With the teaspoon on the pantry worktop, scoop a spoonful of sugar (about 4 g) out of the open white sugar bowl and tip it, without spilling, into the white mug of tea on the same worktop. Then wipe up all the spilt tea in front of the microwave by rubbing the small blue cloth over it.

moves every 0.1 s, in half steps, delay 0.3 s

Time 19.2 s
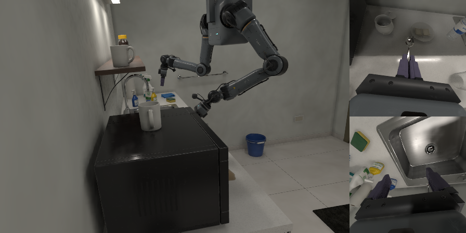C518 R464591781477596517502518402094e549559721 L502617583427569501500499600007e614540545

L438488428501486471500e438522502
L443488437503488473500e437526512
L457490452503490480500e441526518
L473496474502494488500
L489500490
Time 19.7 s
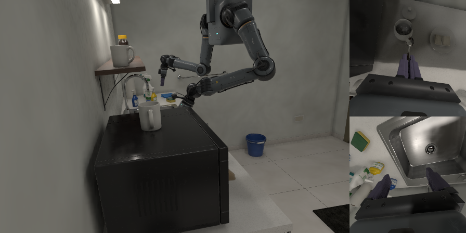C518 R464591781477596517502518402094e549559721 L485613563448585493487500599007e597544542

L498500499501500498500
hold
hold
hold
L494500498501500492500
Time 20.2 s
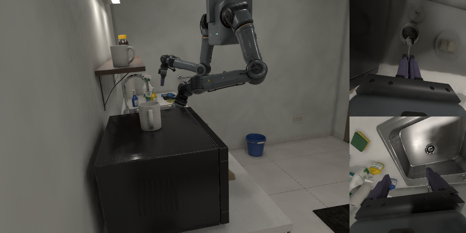C518 R464591781477596517502518402094e549559721 L482613560454588493484499599007e591547544

L486500497503500484500
L474500495504500476500
L470502494505500468500
L466500495504500463500
L465502497504500463500e361502561
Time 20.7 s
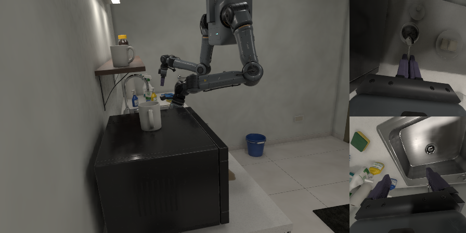C518 R464591781477596517502518402094e549559721 L479613559463593495484499599007e582550549

L461504495503498465500e365488562
L461510497505500466500e380484580
L468526502505502466500e401472549
L479544506505502468500
L489544494501500479500
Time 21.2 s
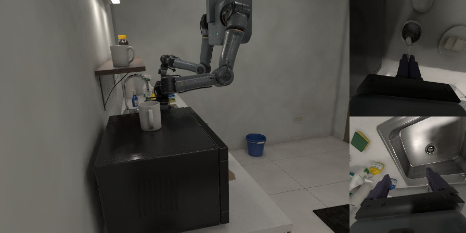C518 R464591781477596517502518402094e549559721 L469614557495600499483500599007e548550566

L497542495502500488500
L502538501502500494500
L501528498
L501522498497498508500
L500518500497500514500
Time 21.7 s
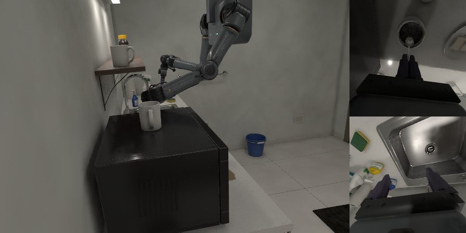C518 R464591781477596517502518402094e549559721 L466626558514599503484500599007e535542564

L500514500498500518500
L498508499497500522500
L496508501496500524500
L494510498496500524500
L494508498496500524500
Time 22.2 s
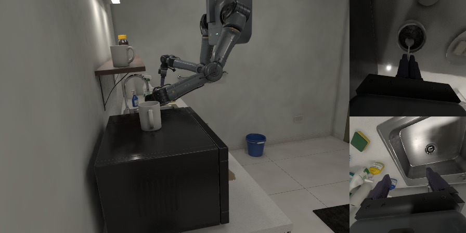C518 R464591781477596517502518402094e549559721 L466630557500600500484500599007e544547561

L494508500498500525500
L496508501496500524500
L498504499496500524500
L502502501497500522500e552506484
L504500501497500522500e551504486
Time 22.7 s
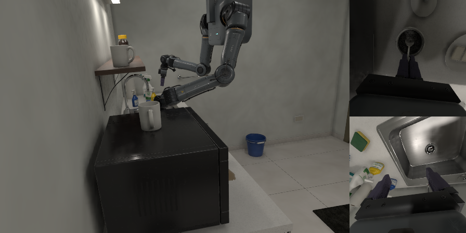C518 R464591781477596517502518402094e549559721 L464632557476597496484500599007e558550555

L506498502496500524500e551500481
L506498500496500524500
L508498501496500524500
L508498503496500524500
L510500501496500524500
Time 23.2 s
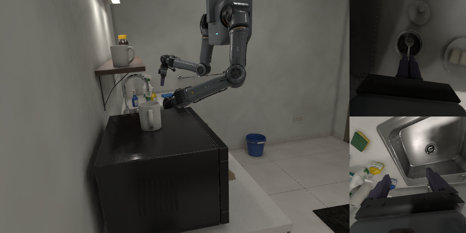C518 R464591781477596517502518402094e549559721 L465632557458590493484500599007e571551550

L510502501496500524500
L512502502497500522500
L512500502496500524500
L512502502496500524500
L512504502496500524500e528506511
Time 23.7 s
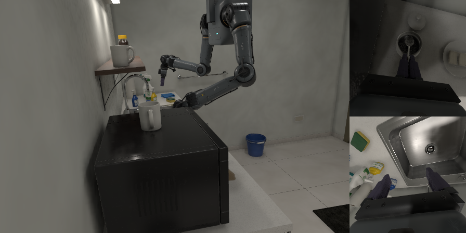C518 R464591781477596517502518402094e549559721 L468632558439579490484500599007e582549547

L512500502496500524500e527508515
L514498503497500522500
L508498501
L502500501499500504500
hold
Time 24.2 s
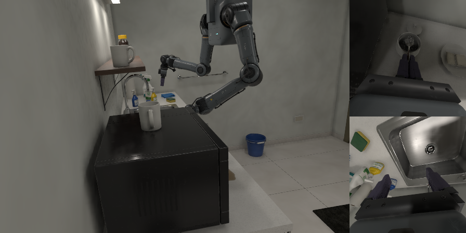C518 R464591781477596517502518402094e549559721 L472632558423563488484500599007e589550550

L500500500
hold
L501498498
L506488500501500504500
L512474502499500510500
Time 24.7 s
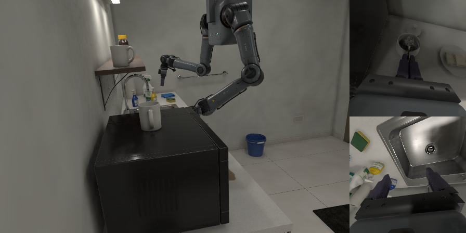C518 R464591781477596517502518402094e549559721 L472632558422561487484500599007e590551550

L516458501
L517448499
L533458490
L553476486
L568486485
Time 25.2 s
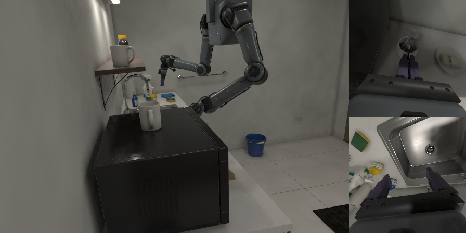C518 R464591781477596517502518402094e549559721 L475623559420558487484500599007e595548546

L573490483
L577496479500500500500e552462477
L580500476e551460479
L578502476501500498500e545458479
L575502477
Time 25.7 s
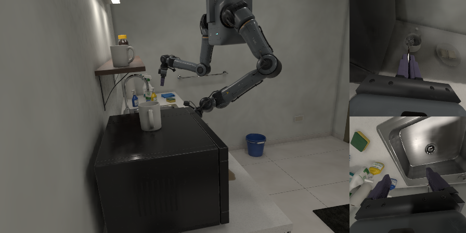C518 R464591781477596517502518402094e549559721 L493619554420558487484500599007e609538539

L577502478
L577498478
L577498478
L577498478
L577498478501500498500
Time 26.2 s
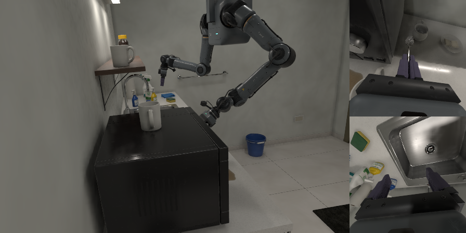C518 R464591781477596517502518402094e549559721 L515619548420559487484500599007e620526533

L577498478
L577498478
L577498478
L577496478498500499500
L577498479
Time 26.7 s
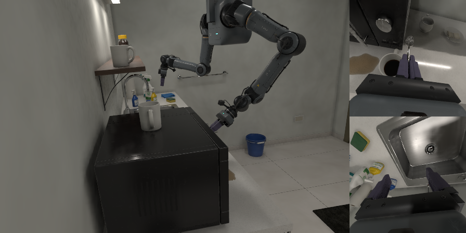C518 R464591781477596517502518402094e549559721 L537619542421560488484499599007e626514529

L565500484
L546500488e496482488
L524498491
L506498496500500500500
hold
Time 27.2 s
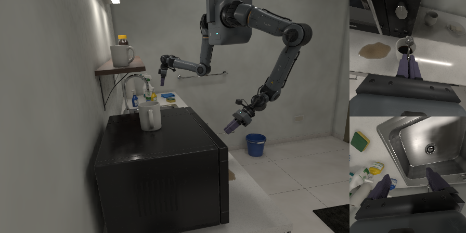C518 R464591781477596517502518402094e549559721 L556618537421560488484500599007e629506527

hold
L500500500
hold
hold
hold
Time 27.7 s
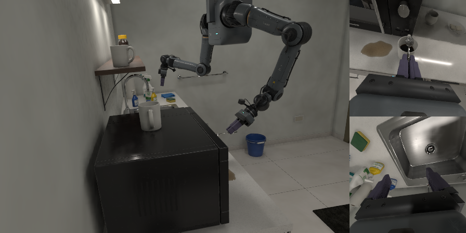C518 R464591781477596517502518402094e549559721 L556618537421560488484500599007e629506526

hold
hold
hold
L500498500498500493500
L501494498497500484500e472478470
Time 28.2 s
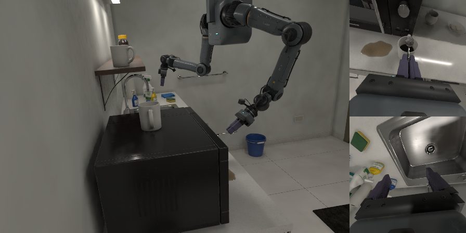C518 R464591781477596517502518402094e549559721 L556618537421560488484500599007e629506526

L497492497495502477500e450466454
L496490499493504472500e435460449
L496488501491504470500e429458453
L496490501492504468500e428460457
L494490500494504468500e430462464
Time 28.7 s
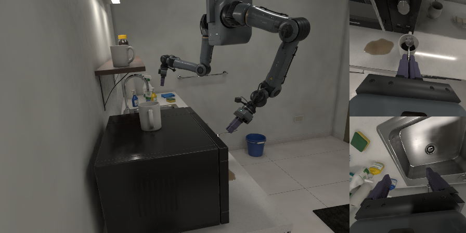C518 R464591781477596517502518402094e549559721 L556616536432572486486506599007e619499517

L495490503493506470500e432464471
L494488500489508469500e440464478
L492490497489510471500
L492492499489512471500
L492494499488512473500
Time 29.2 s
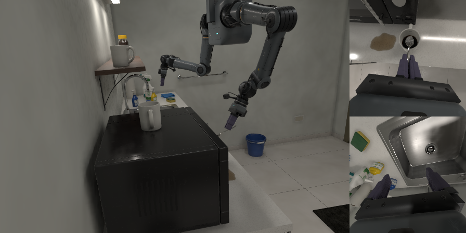C518 R464591781477596517502518402094e549559721 L554613536455587482495517598007e601489508

L488494498487514475500
L490494499487516477500
L490492499487518477500
L490492499487520477500
L488494498486520478500
